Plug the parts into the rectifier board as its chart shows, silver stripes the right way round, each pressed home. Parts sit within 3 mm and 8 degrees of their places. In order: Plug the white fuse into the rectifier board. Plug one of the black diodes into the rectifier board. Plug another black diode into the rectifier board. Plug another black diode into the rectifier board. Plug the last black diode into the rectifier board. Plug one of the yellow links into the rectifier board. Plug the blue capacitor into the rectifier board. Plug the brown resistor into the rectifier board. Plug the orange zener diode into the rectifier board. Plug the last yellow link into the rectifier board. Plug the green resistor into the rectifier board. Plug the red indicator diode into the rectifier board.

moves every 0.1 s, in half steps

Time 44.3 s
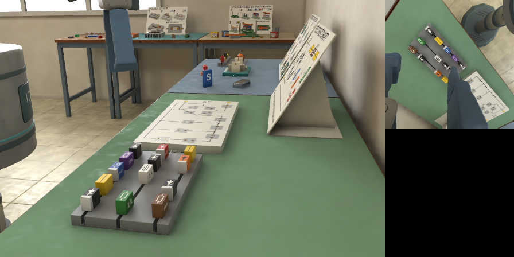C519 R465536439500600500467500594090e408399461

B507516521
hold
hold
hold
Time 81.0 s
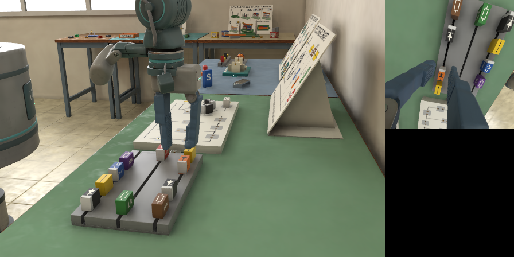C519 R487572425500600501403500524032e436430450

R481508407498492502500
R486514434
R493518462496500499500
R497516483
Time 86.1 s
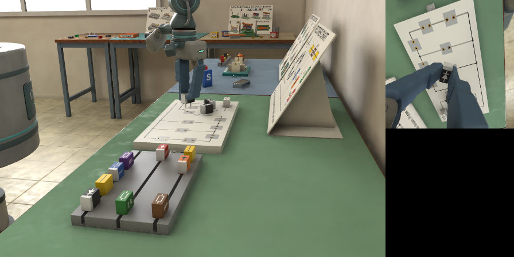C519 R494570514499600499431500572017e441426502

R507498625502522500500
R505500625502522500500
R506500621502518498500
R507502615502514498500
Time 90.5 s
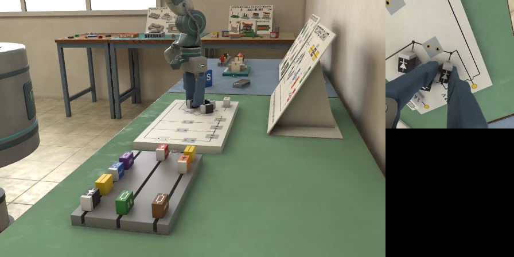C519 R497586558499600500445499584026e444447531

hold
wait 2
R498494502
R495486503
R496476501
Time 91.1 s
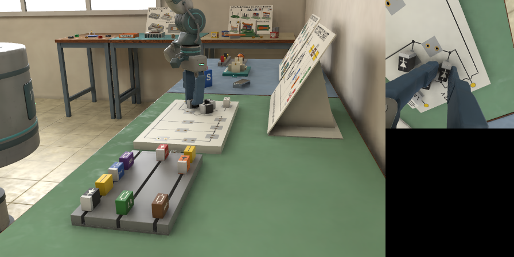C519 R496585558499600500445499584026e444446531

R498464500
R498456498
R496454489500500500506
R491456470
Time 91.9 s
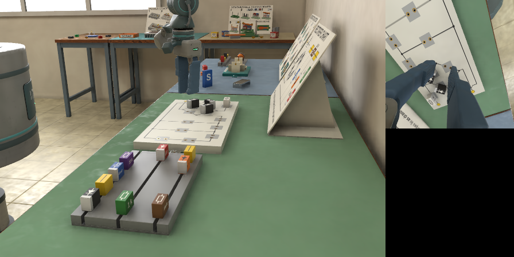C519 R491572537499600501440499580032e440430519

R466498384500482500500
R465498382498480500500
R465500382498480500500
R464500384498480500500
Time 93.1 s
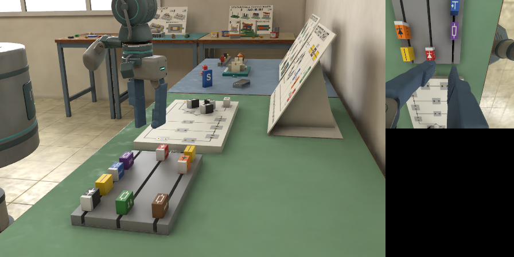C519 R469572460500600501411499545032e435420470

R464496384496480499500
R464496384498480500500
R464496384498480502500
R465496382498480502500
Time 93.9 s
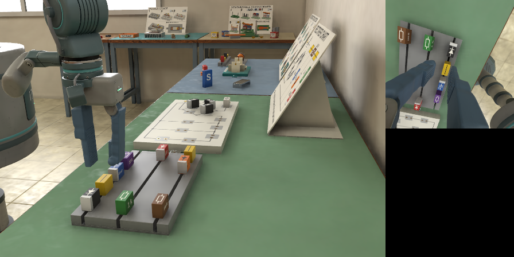C519 R454573409501600501402501521032e422423438

R480518431
R487522461498500502500
R495516483
R499506496
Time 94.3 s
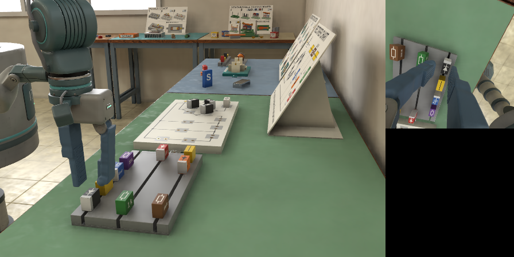C519 R452577402500600501402500520032e421427431

R498500500
hold
hold
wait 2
R497496504
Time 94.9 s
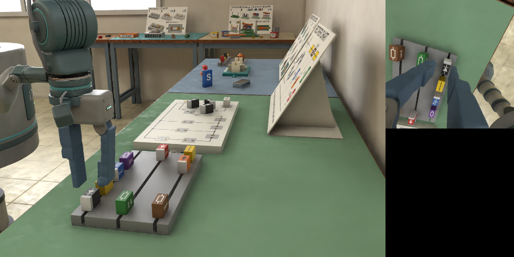C519 R452577402500600500402500521032e421428431

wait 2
R498498502
hold
R498500502
R496508501
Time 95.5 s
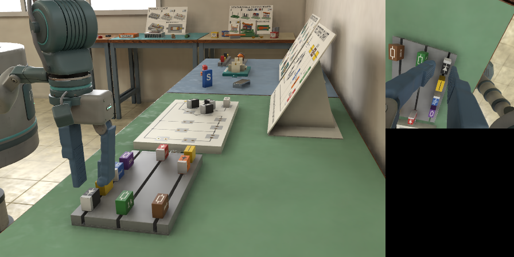C519 R452578402500600500402500521032e421428431

R494518501
R494524501
R498526502
R500524500
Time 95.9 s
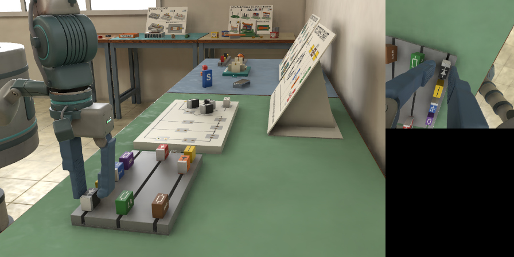C519 R452583402500600500402500521032e423432429

R502520500
R502512500
R500506500
hold
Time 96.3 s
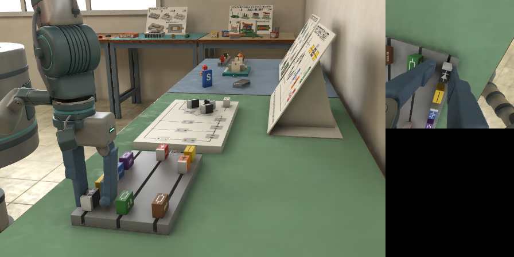C519 R452586402500600500402500521032e424435428

hold
R498496502500500500468
hold
hold
hold
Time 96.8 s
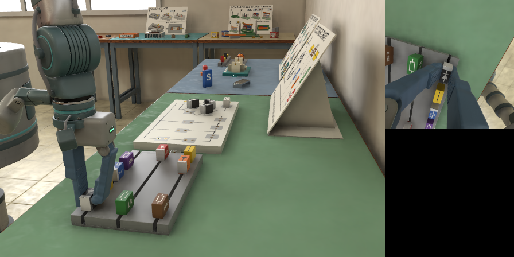C519 R452586402500600500402500520017e424435428

hold
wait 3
R498490502
R498482502
R498474500
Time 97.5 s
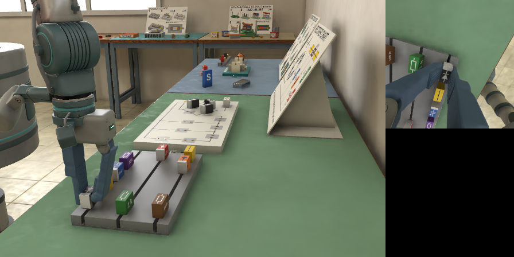C519 R452585402500600500402500521017e424433429

R498470500
R498462500
R497454504
R501454518
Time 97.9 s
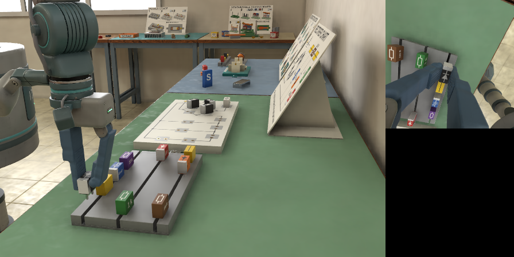C519 R452577402500600500402500520017e421427431

R507460538500498500500
R518470566500496500500
R526480590500492500500
R531490605500484500500
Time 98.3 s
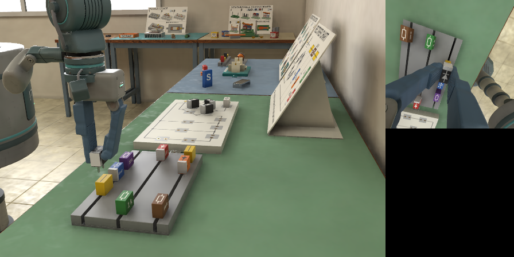C519 R456571415500600499402500517017e423421441

R532496612502480500500
R530498615502478500500
R529496617502478498500
R534494616502478498500
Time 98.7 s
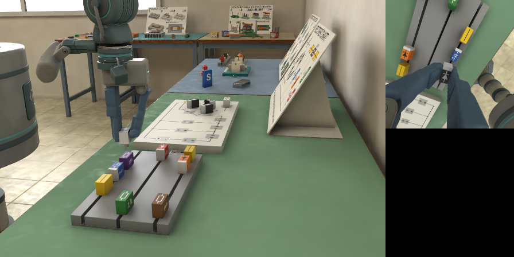C519 R464570440499600499400499502017e429418457

R536496614502478500500
R534498616502478500500
R532500616502476500500
R531500618502476498500
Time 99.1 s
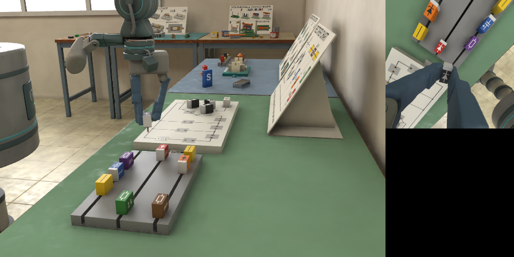C519 R472570465499600499401499485017e435418473

R533502620502478498500
R533500620502478500500
R532496616502478500500
R530496613502478498500
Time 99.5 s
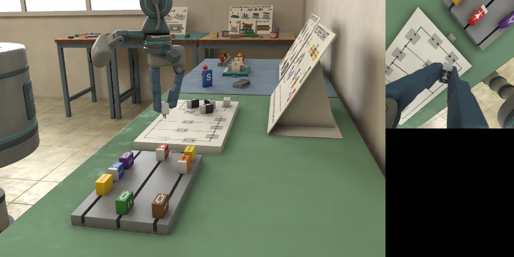C519 R479571491499600498405498468017e438420491

R528498615502476498500
R527498617502476500500
R531496618502478500500
R534498616502482500500
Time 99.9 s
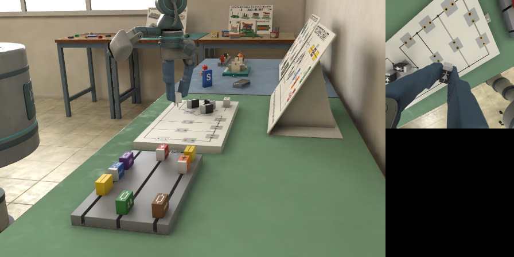C519 R486570516499600498412498452017e439424506

R532500612502486500500
R527504596502490498500
R522510577
R515518550
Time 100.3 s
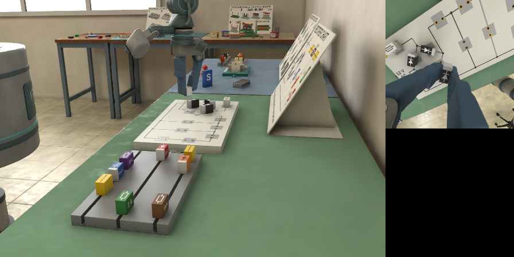C519 R492572537499600498416498446017e440430518

R507518528
R502512511
hold
hold
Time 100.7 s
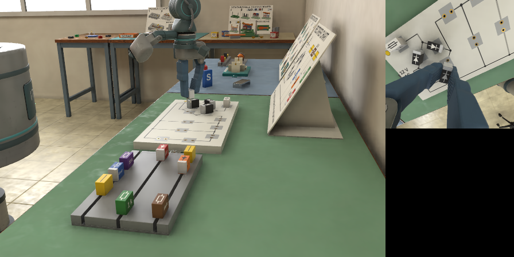C519 R493575541499600499416499446017e441433521

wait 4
R498498498
hold
hold
hold
R500510500
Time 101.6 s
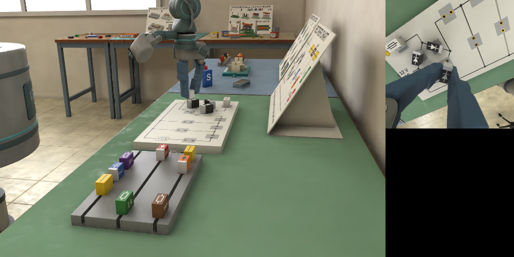C519 R493575541499600499416499446017e441433520

R500524502
R500528502
R500522500
R498518498
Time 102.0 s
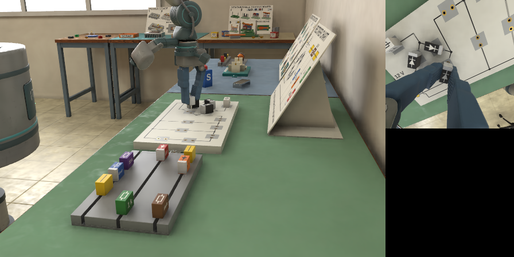C519 R493581541499600499416499446017e443438521

R498514498
R498512500
R498512500
R498516500
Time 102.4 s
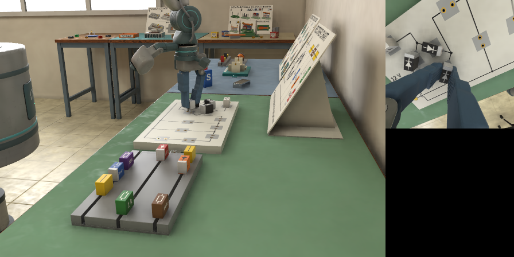C519 R494583541499600499416499446017e444439522

R496524499
R496530499
R498522498
R498516500500500500500
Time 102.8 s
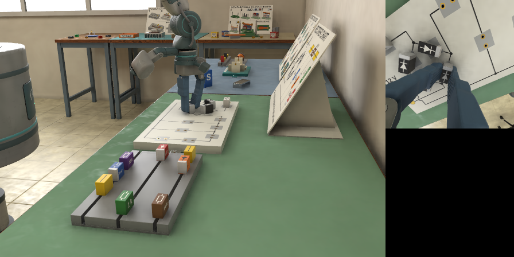C519 R493587541499600499416499446017e446442522

hold
R498506500
R498500500
R498498500
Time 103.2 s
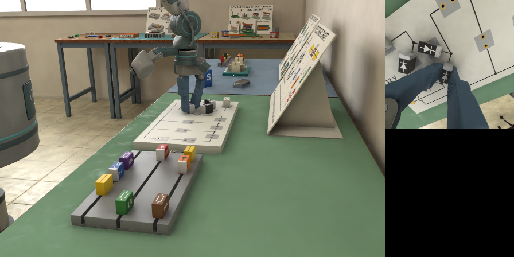C519 R493587541499600499416499446017e446442522

R498496500
R498494500
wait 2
R500494500500500500514
R500494500500500500509
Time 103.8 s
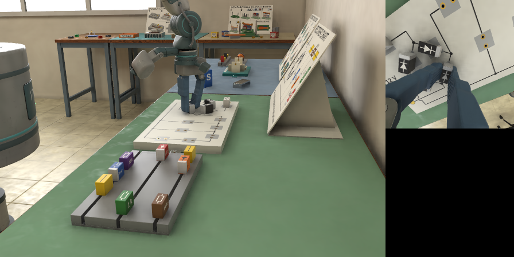C519 R493586541499600499416498445018e445442522

hold
hold
R498496500
R494496497
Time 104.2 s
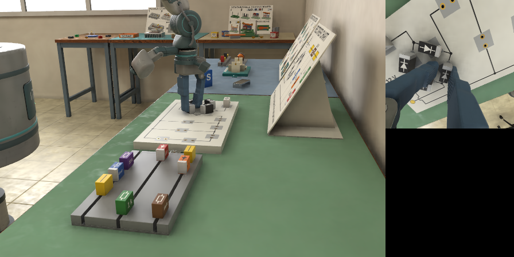C519 R493586541499600499416499446026e445442522

R494488497
R494476497
R496466497
R496458499
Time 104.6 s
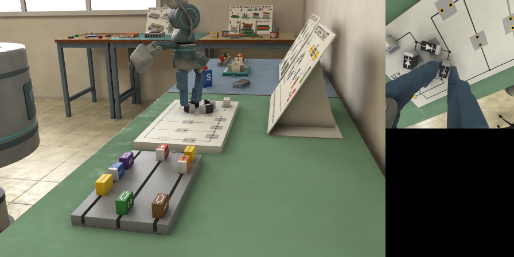C519 R493581540499600499416499446026e444438521

R498456491500500500506
R496458475
R498468447500506500500
R501478419500516500500
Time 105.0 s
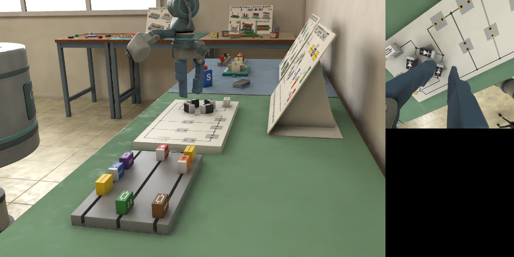C519 R492573532499600499414499448032e441431517

R503486397500524500500
R502492389500532500500
R501494386500536500500
R501496384500536500500
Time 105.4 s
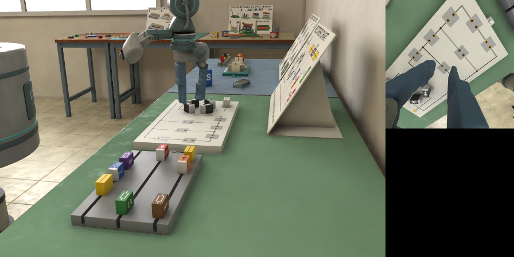C519 R493572508499600500404500471032e442427502

R501498382498534500500
R501498384498534500500
R501496384498536500500
R499496382498536500500
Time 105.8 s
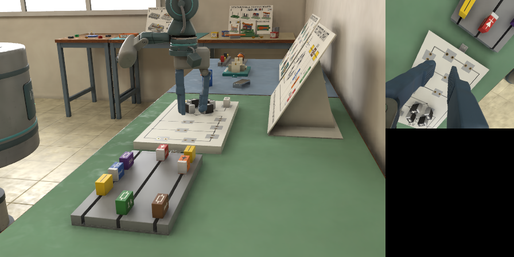C519 R494572482499600501400500497032e443427486

R495498383498534500500
R493500385498532500500
R495506395498526500500
R498512410498516500500
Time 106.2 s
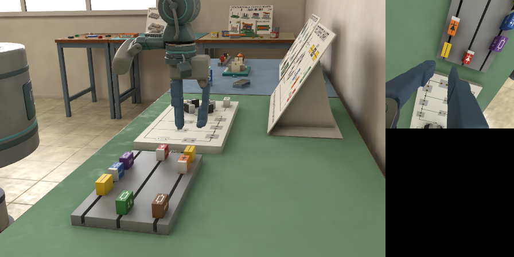C519 R493573460500600501402500518032e442428471

R500516435
R499520463
R499516486
hold
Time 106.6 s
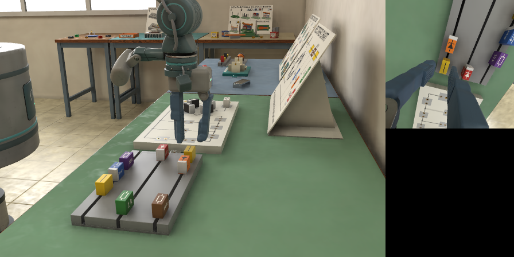C519 R493577450500600500402499520032e443432465

hold
hold
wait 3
R497498504
hold
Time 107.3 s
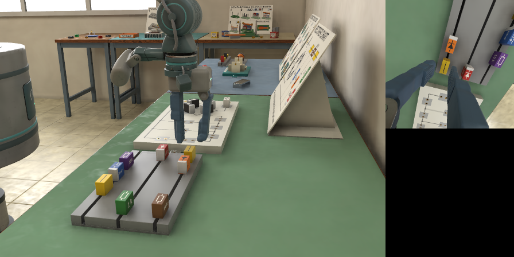C519 R493577450500600500402500520032e443432465

hold
hold
R498508500
R498520500
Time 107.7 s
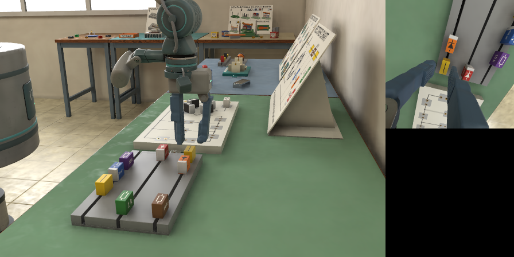C519 R493579450500600500402500520032e444433465

R500526500
R502526500
R502522502
R500518502
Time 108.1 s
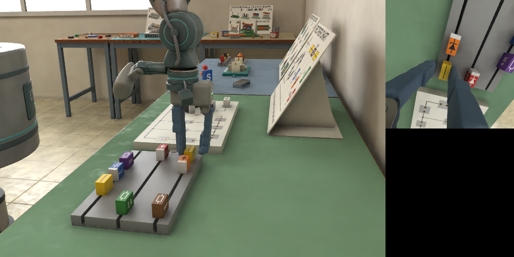C519 R494585451499600500402500520032e447438464

R502510500
R502506500
hold
hold
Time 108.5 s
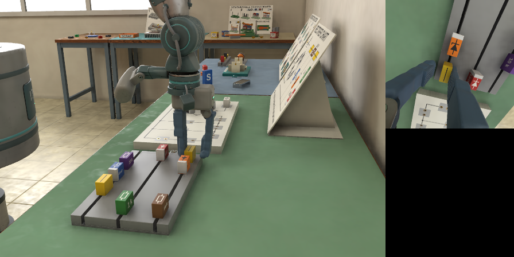C519 R495586450500600500402500520032e448440464

R498496502500500498468
hold
hold
hold
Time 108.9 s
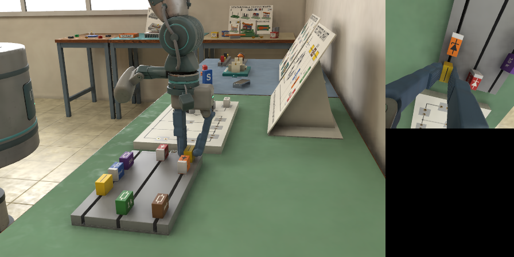C519 R494586450500600500402500520017e447440464

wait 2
R498490500
R498484500
R498474502
R498466502
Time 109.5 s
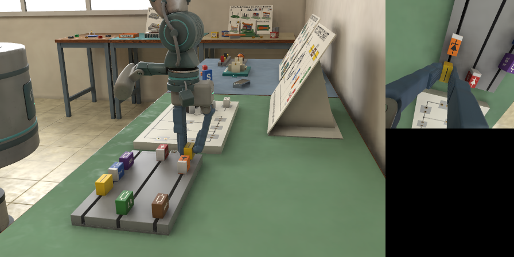C519 R495584450500600500402500520017e446437464

R498458502
R497454506
R501454516
R506458534
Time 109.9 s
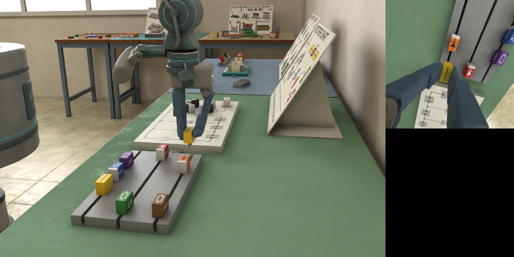C519 R495576451501600500402501520017e443431466

R517468560
R524478582500500502500
R529486599
R529492605
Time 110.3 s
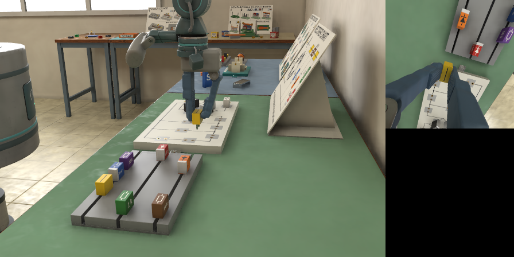C519 R499570465499600499402500520017e444429477

R529496609
R530496611
R528498615
R528500615502498500500
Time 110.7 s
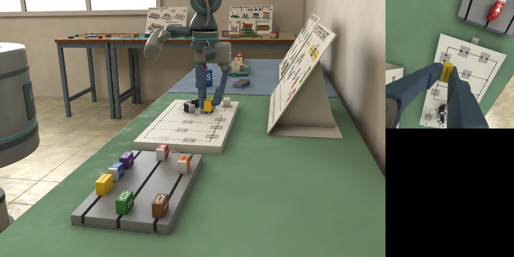C519 R507569493499600499402499520017e446432491

R529500609
R528500601502500500500
R523506588
R517512574
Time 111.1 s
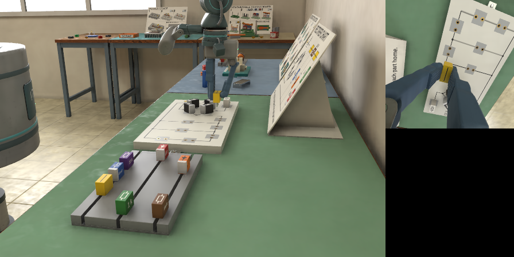C519 R513571515498600499402498520017e449438504

R511516551
R505518527
R502510511
R500502502
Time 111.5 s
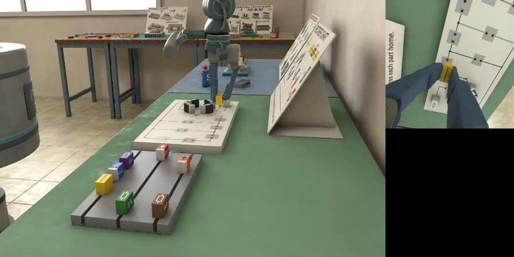C519 R515574522498600500402498520017e450442508

hold
hold
hold
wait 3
R498512500
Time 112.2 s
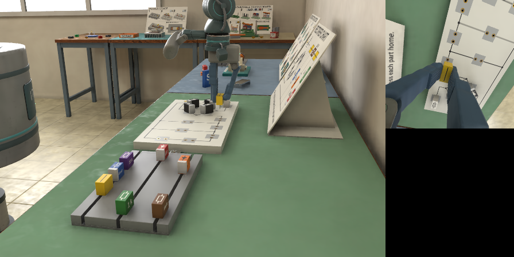C519 R515574522498600500402498520017e450442508

R500526500
R500530500
R498524502
R498518502
